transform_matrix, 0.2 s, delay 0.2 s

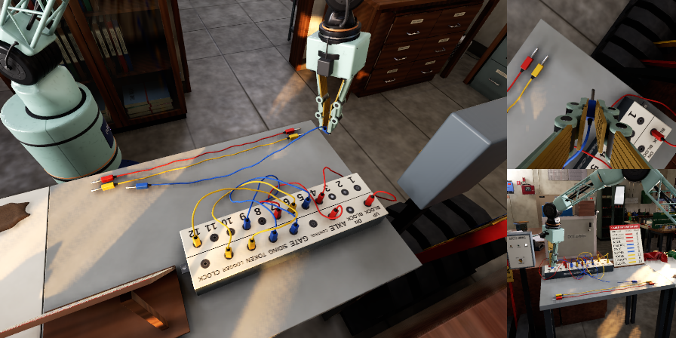R 804 -542 178, 9 -15 -98, 46 -87 18, 13. Base. Camera 361 -997 700, 27 56 -79, 93 -38 5
matrix: 0.881 0.464 0.093 0.804 0.473 -0.868 -0.149 -0.542 0.012 0.175 -0.984 0.178; gripper: 0.013
base: 0.000 0.000 0.000

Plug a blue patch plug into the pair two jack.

matrix: 0.784 0.606 -0.134 0.818 0.556 -0.781 -0.283 -0.574 -0.276 0.148 -0.950 0.196; gripper: 0.000
